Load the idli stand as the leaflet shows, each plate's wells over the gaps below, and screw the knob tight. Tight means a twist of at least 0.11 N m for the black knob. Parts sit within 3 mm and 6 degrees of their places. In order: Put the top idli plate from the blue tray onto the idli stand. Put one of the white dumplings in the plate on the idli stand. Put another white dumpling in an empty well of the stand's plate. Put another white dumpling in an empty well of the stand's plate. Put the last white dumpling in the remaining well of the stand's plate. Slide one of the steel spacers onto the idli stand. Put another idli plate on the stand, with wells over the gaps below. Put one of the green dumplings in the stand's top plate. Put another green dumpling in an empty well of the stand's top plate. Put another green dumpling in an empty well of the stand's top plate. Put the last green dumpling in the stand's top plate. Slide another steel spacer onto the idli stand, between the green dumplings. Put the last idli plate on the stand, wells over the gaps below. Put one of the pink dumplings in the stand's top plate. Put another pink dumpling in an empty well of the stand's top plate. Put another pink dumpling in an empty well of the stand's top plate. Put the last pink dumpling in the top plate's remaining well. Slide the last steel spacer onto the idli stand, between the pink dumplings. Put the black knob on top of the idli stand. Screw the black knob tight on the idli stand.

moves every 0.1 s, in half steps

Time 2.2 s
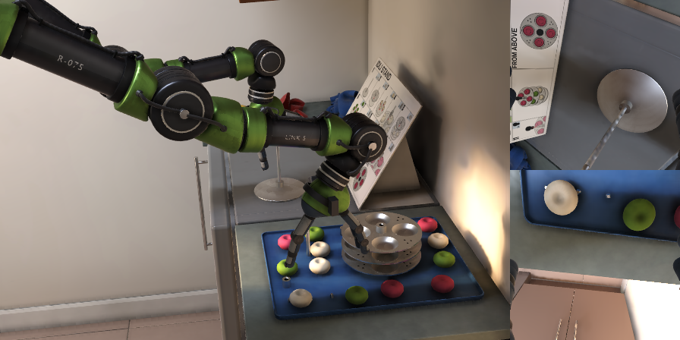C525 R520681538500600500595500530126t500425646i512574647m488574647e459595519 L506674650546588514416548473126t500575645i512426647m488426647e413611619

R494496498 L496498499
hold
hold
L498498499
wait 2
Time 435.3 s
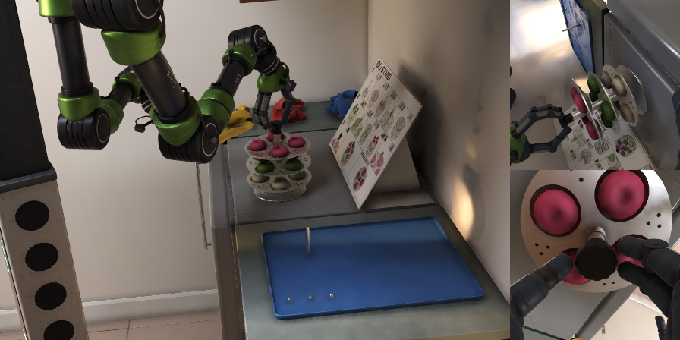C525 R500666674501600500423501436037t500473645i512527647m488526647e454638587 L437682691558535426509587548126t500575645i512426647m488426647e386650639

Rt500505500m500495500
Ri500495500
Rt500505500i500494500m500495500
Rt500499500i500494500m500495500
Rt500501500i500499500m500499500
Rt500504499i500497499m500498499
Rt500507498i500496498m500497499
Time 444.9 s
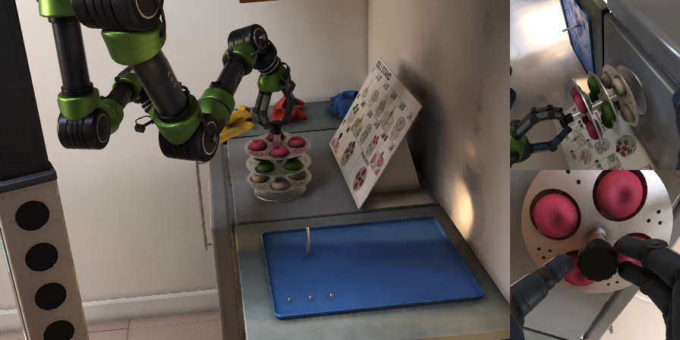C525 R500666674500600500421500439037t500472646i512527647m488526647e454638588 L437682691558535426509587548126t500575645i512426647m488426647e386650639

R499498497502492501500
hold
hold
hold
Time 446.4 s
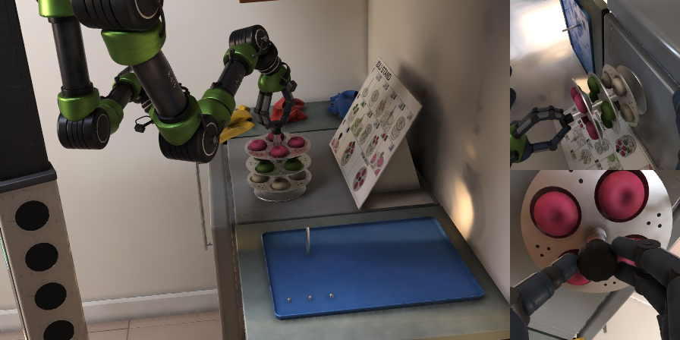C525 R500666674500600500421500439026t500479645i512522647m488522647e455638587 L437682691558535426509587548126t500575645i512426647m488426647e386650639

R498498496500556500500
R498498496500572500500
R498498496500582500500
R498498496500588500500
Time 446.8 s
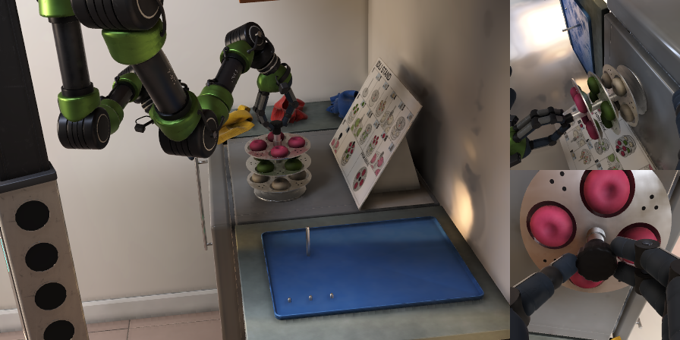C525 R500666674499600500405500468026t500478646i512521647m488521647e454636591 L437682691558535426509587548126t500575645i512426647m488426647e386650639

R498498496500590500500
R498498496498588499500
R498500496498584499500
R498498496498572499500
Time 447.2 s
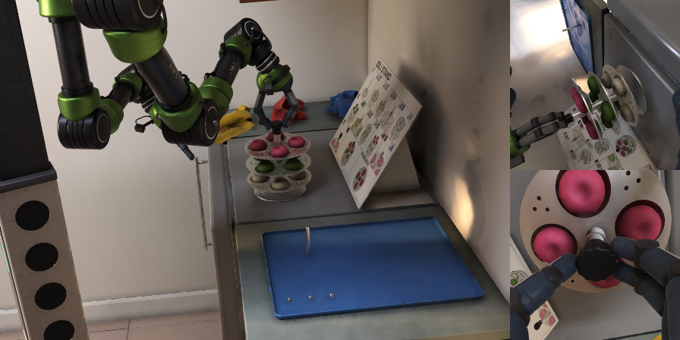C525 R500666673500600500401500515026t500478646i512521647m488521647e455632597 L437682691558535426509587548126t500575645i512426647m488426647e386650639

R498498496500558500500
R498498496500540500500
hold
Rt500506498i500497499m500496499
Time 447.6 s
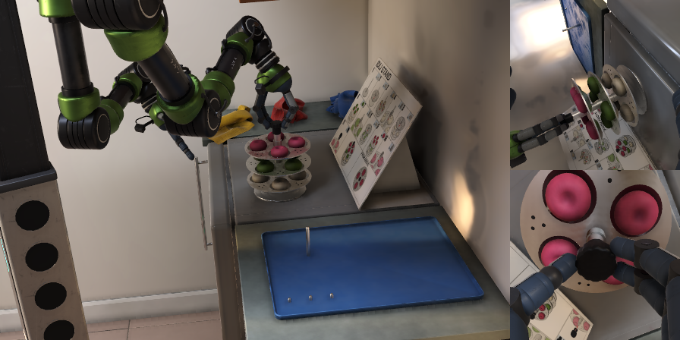C525 R500666673500600500408500540026t500478646i512520647m488521647e456630600 L437682691558535426509587548126t500575645i512426647m488426647e386650639

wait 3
Rt500503499i500498499m500498499
Rt500500501i500499500m500499500
Rt500498500i500502500m500502500
Rt500497500i500503500m500503500
Rt500496499i500505500m500505500
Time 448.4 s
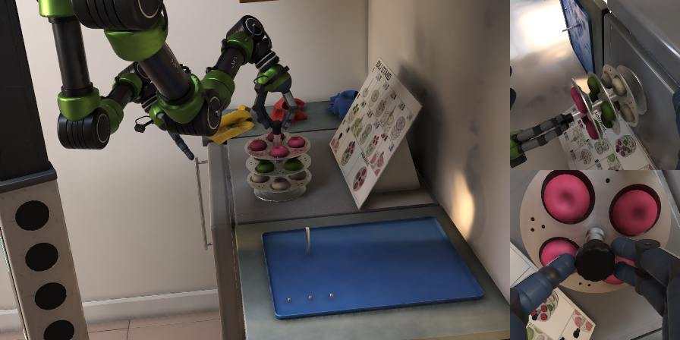C525 R500666673500600500409500541030t500475646i512522647m488522647e456629601 L437682691558535426509587548126t500575645i512426647m488426647e386650639

hold
Ri500504500
Rt500499500i500502500
R499500497500492500500
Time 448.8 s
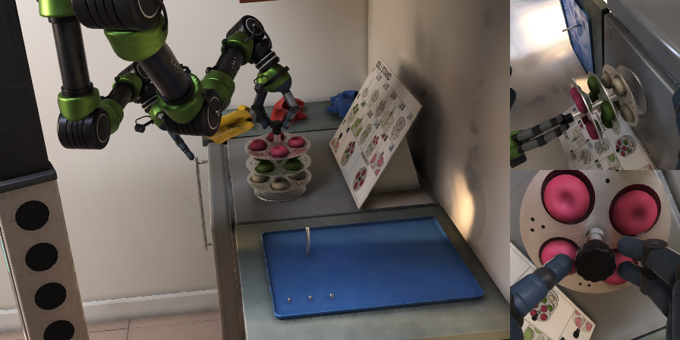C525 R500666673500600500409500541037t500472645i512526647m488526647e456629601 L437682691558535426509587548126t500575645i512426647m488426647e386650639

R501500498500478500500
R500500500500450500500
R500500500500416500500
R499498497500388500500
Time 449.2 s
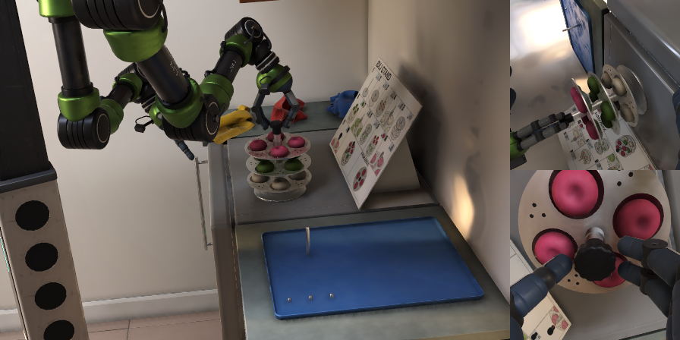C525 R500666674499600500401499514037t500472645i512527647m488526647e455631598 L437682691558535426509587548126t500575645i512426647m488426647e386650639

R500498496500370500500
R502498497501370498500
R501498498503384499500
R502498501504414498500
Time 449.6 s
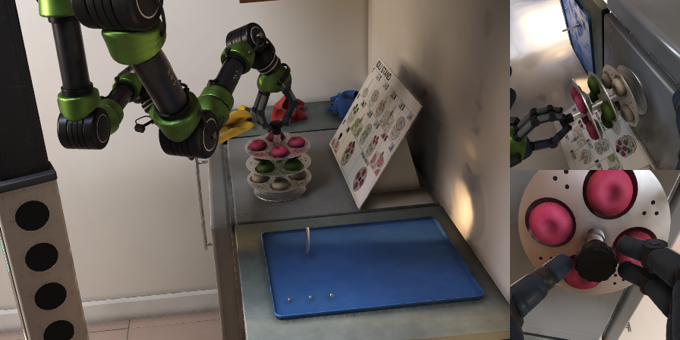C525 R500666674499600499414499449037t500472645i512527647m488526647e454637590 L437682691558535426509587548126t500575645i512426647m488426647e386650639

R500498500503450499500
R500498500503476499500
hold
hold
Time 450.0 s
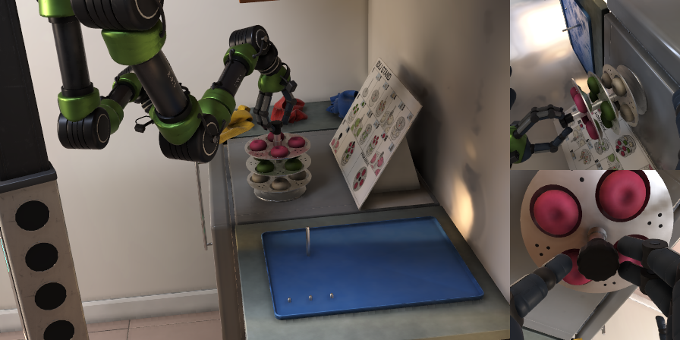C525 R500666674500600500423500436037t500472645i512527647m488526647e455638587 L437682691558535426509587548126t500575645i512426647m488426647e386650639

hold
hold
Rt500505500i500495500m500495500
hold
Ri500495500m500495500
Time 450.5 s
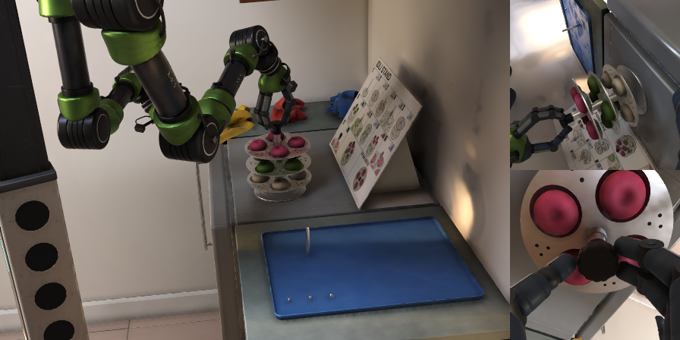C525 R500666674500600500423500436030t500476645i512524647m488523647e455638587 L437682691558535426509587548126t500575645i512426647m488426647e386650639

Rt500505500i500499500m500495500
Rt500505500m500499500
Rt500501500i500499500m500499500
Rt500502499i500495499m500496499
Rt500504498i500493498m500494498
R499498495500508500500
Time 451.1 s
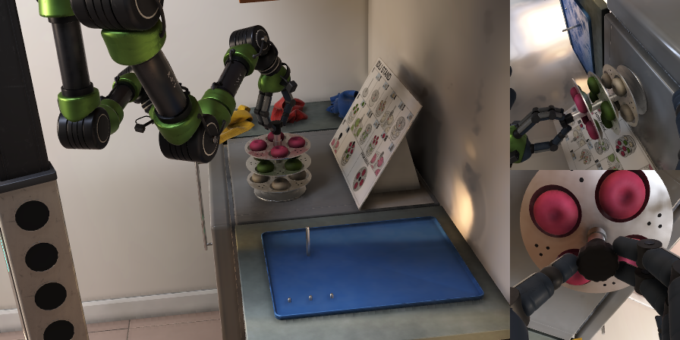C525 R500666674500600500423500436027t500478645i512522647m488522647e455638587 L437682691558535426509587548126t500575645i512426647m488426647e386650639

R500498496500520500500t500505498m500494498
R501498494500538500500
R500498496501556498500i500495499m500495499
R499498495501572498500t500505499
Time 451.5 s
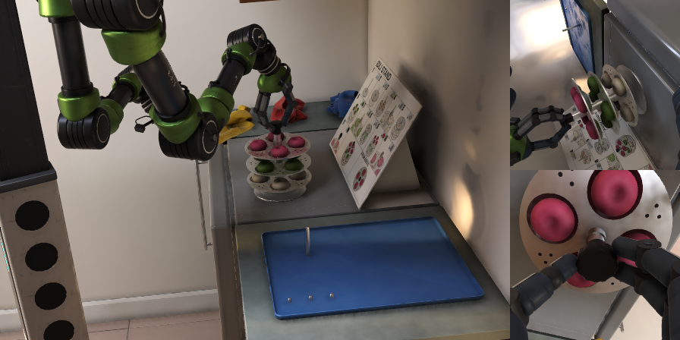C525 R500666674500600500411500453026t500478645i512522647m488521647e454638588 L437682691558535426509587548126t500575645i512426647m488426647e386650639

R499498495500582500500
R499496495500588500500
R501498494498590499500
R500498496498588499500
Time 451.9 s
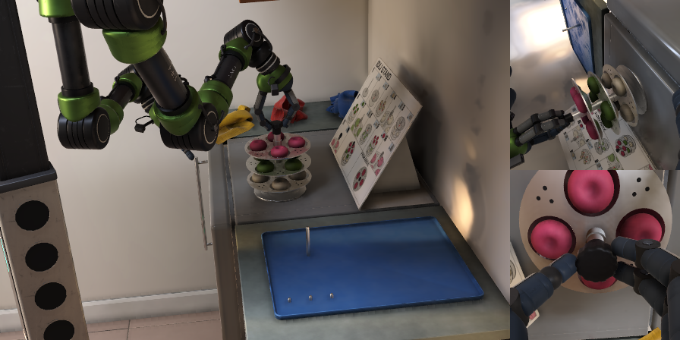C525 R500666674499600500400499498026t500478645i512521647m488521647e454635594 L437682691558535426509587548126t500575645i512426647m488426647e386650639

R499498495498582499500
R499496495500572500500
R499496495500556500500
R500498496498540499500
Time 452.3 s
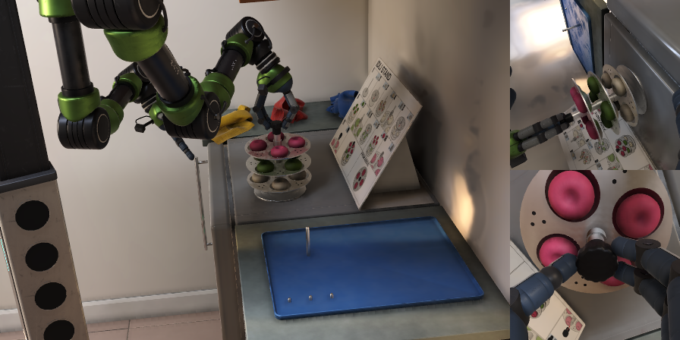C525 R500666673500600500407500536026t500478645i512522647m488521647e456631599 L437682691558535426509587548126t500575645i512426647m488426647e386650639

hold
hold
hold
hold
hold
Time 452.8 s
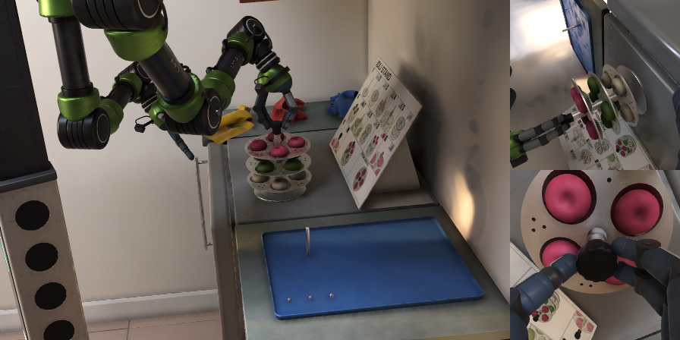C525 R500666673500600499409500542027t500478645i512522647m488522647e456629601 L437682691558535426509587548126t500575645i512426647m488426647e386650639

Rt500503499i500498499m500498499
Rt500499500i500499500m500499500
Rt500498500i500501500m500501500
Rt500497500i500503500m500503500
Rt500496500i500504500m500504500
Ri500504500m500504500
hold
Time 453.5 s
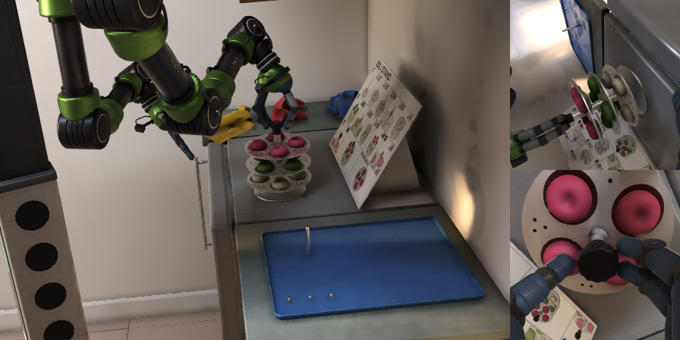C525 R500666673500600499409500542036t500473645i512527647m488526647e456629601 L437682691558535426509587548126t500575645i512426647m488426647e386650639

Ri500501500
R497496498502492501500t500499500
R497496498502478501500
R498496496502450501500
R498498496502416501500
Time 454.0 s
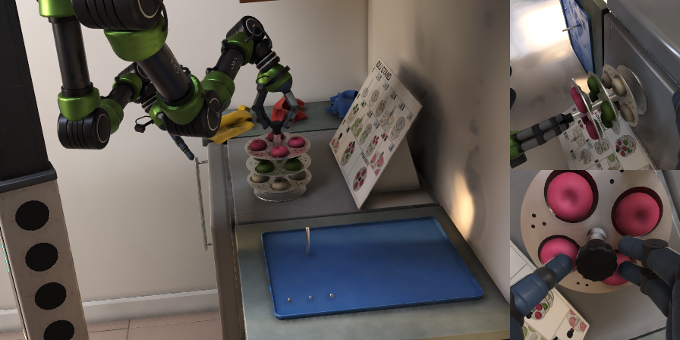C525 R500666673500600500405500533037t500473645i512527647m488527647e456630599 L437682691558535426509587548126t500575645i512426647m488426647e386650639

R500498496502386501500
R502498497502368501500
R502498497501370498500
R501498498502386497500
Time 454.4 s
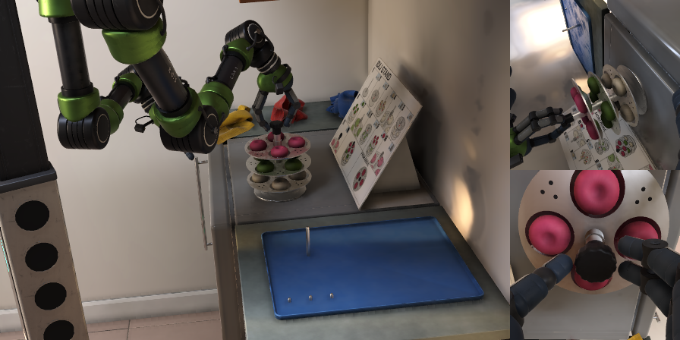C525 R500666673498600499405498470037t500473645i512527647m488527647e455636591 L437682691558535426509587548126t500575645i512426647m488426647e386650639

R500498500504414498500
R500498500503448499500
hold
hold
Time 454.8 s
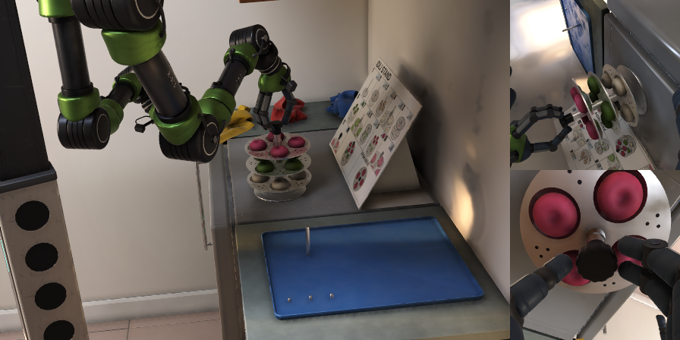C525 R500666674499600500422499437037t500473645i512527647m488527647e455638587 L437682691558535426509587548126t500575645i512426647m488426647e386650639

hold
hold
hold
R498498496t500505500i500494499m500494499
hold
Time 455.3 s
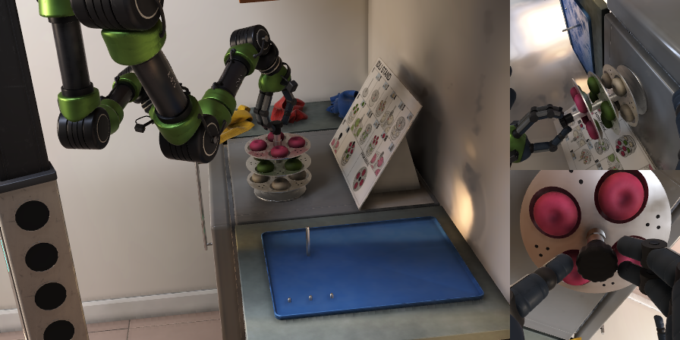C525 R500666674499600500423499436033t500474645i512525647m488525647e455638587 L437682691558535426509587548126t500575645i512426647m488426647e386650639

Ri500494500m500494500
R499498497t500505500i500495500m500495500
Rt500499500i500496500m500501500
Rt500501500i500499500m500499500
Rt500504499i500498499m500496499
Rt500506498i500497499m500495499
R499500497501508498500t500504499m500496499
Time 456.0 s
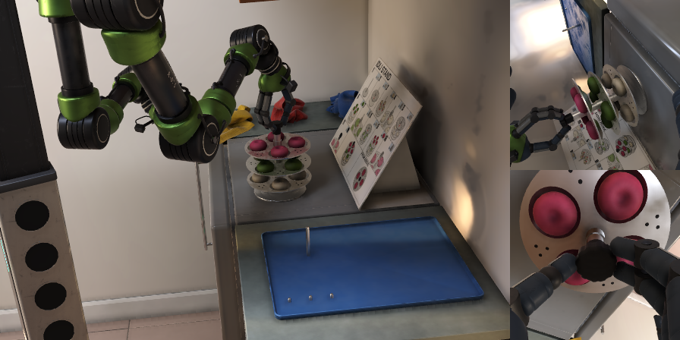C525 R500666674499600500423499436027t500477646i512521647m488521647e455638587 L437682691558535426509587548126t500575645i512426647m488426647e386650639

R500500500501520498500t500504499m500496499
R498500499501538498500
R498500499501556498500
R498500499500572500500t500504499i500496499m500495499
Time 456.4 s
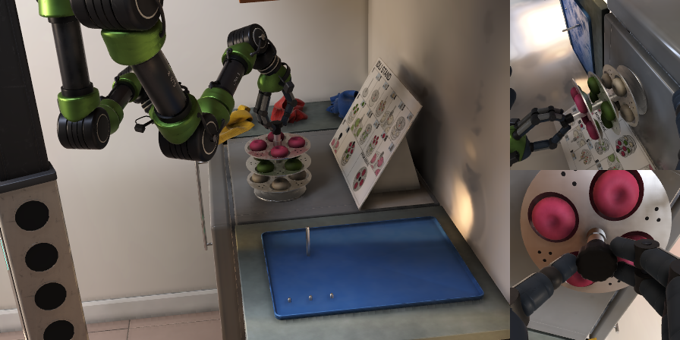C525 R500666674500600500414500449026t500478645i512521647m488521647e454638588 L437682691558535426509587548126t500575645i512426647m488426647e386650639

R498500499500582500500t500505499
R499500497500588500500m500494499
R499500497498590499500
R499500497498588499500
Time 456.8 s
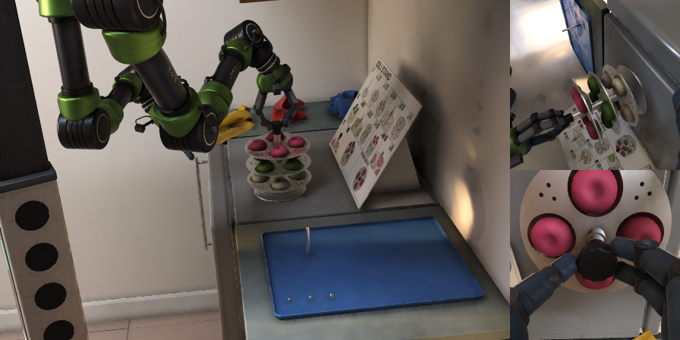C525 R500666673499600500400499492026t500478645i512520647m488521647e454634594 L437682691558535426509587548126t500575645i512426647m488426647e386650639

R499500497498584499500i500495499
R499500497499574497500
R499500497501558498500
R499500497500540500500
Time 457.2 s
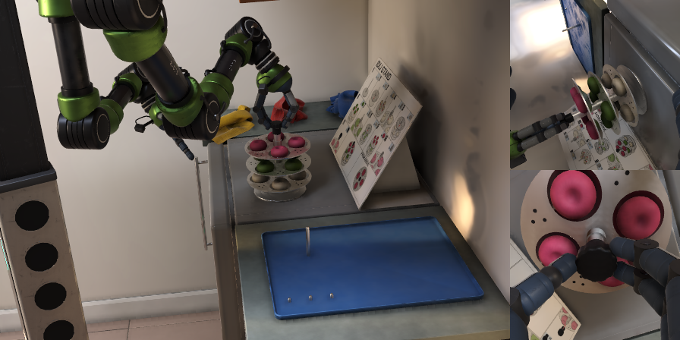C525 R500666673500600500405500532026t500478646i512520647m488521647e456630599 L437682691558535426509587548126t500575645i512426647m488426647e386650639

R501500498500524500500
hold
hold
hold
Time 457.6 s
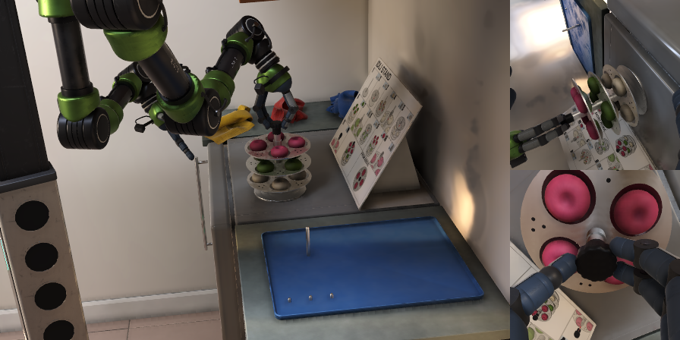C525 R500666673500600500409500542026t500478646i512520647m488521647e456629601 L437682691558535426509587548126t500575645i512426647m488426647e386650639

hold
R499498497
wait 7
Ri500496499m500495498
Rt500503499i500498499m500498499
Rt500499500i500501500m500501500
Rt500498500i500502500m500502500
Rt500497500i500503500m500503500
Rt500496500i500504500m500504500
Rt500496500i500505500m500505500
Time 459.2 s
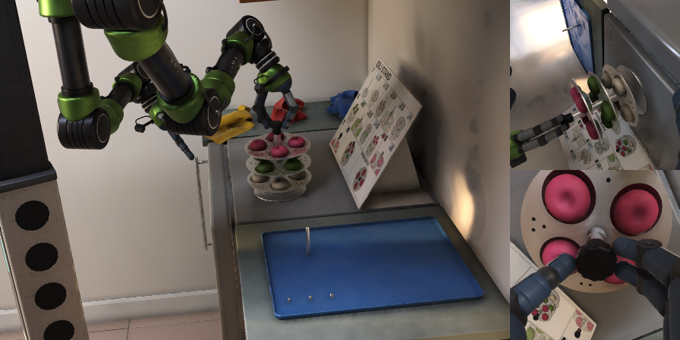C525 R500666673500600500409500542032t500475646i512523647m488524647e456629601 L437682691558535426509587548126t500575645i512426647m488426647e386650639

Rm500503500
Rt500499500i500502500
R499500497500490500500
R500500500500474500500
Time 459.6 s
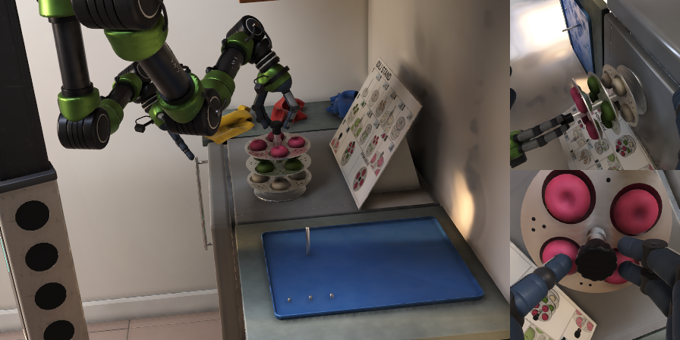C525 R500666673500600500409500541038t500472646i512526647m488527647e456629601 L437682691558535426509587548126t500575645i512426647m488426647e386650639

R500502500500444500500
R500502500500412500500
R501500498502384501500
R501498498502368501500
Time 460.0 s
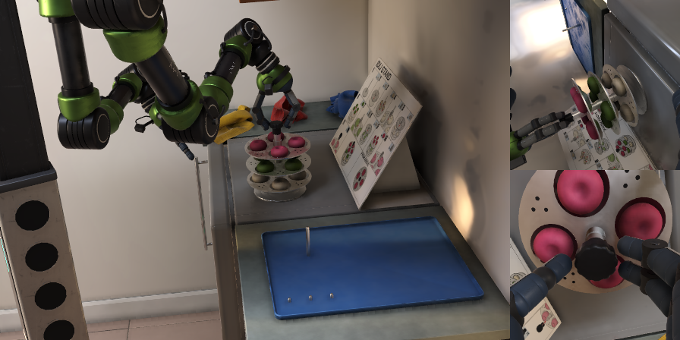C525 R500666674499600499400499504038t500472646i512526647m488527647e455633596 L437682691558535426509587548126t500575645i512426647m488426647e386650639

R502498497503372499500
R499498497501388498500
R501498498502418497500
hold
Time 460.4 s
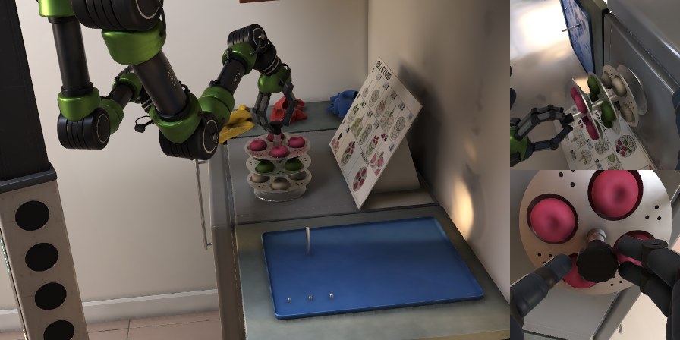C525 R500666674500600499417499444038t500472646i512526647m488527647e454638588 L437682691558535426509587548126t500575645i512426647m488426647e386650639

R499498497503478499500
hold
hold
R499498497
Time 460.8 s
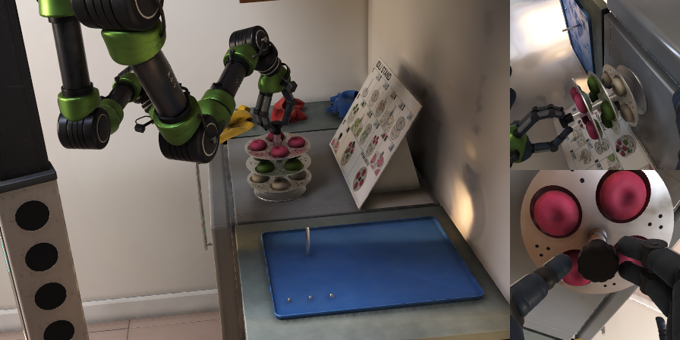C525 R500666674500600500423500436038t500472646i512526647m488527647e454638587 L437682691558535426509587548126t500575645i512426647m488426647e386650639

Rt500501500i500499500m500498500
Rt500506500i500495500m500494500
hold
Rt500506500i500495500m500494500
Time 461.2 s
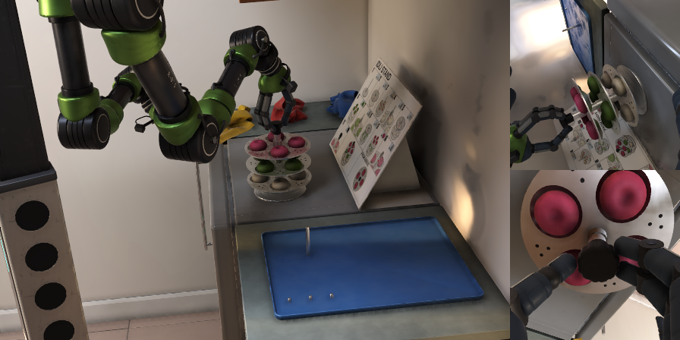C525 R500666674500600500423500436030t500477646i512524647m488523647e455638587 L437682691558535426509587548126t500575645i512426647m488426647e386650639

Rt500506500i500499500m500499500
Rt500506500
Rt500503499i500496499m500496499
Rt500505498i500493498m500493498
Rm500492498
R499496497500508500500t500506498i500492498m500492498
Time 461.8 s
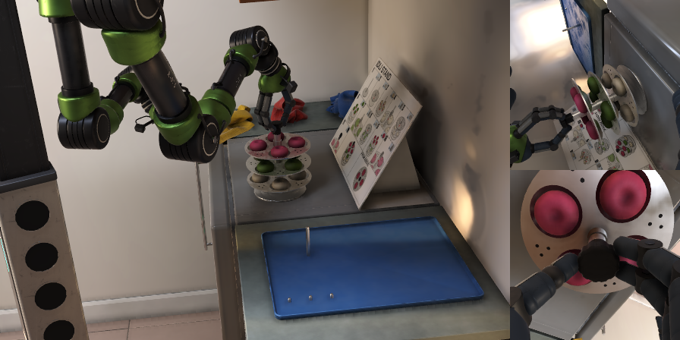C525 R500666674500600500423500436026t500479646i512523647m488522647e455638587 L437682691558535426509587548126t500575645i512426647m488426647e386650639

R499494497500520500500
R500494496500538500500i500494499
R500494496500558500500
R499494497500574500500
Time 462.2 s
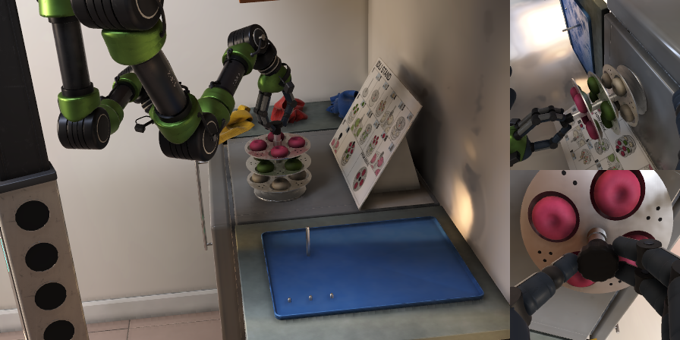C525 R500666674499600500414499449026t500479646i512522647m488522647e454637589 L437682691558535426509587548126t500575645i512426647m488426647e386650639

R499496497501584498500
R499496497501588498500
R499496497501590498500
R499496497500588500500
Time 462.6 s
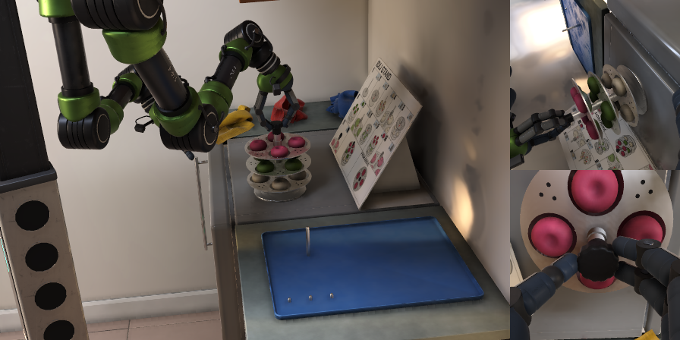C525 R500666674500600500400500493026t500479646i512522647m488522647e454634594 L437682691558535426509587548126t500575645i512426647m488426647e386650639

R499496497500582500500
R499496497500570500500
R499496497498556499500
R499496497498538499500
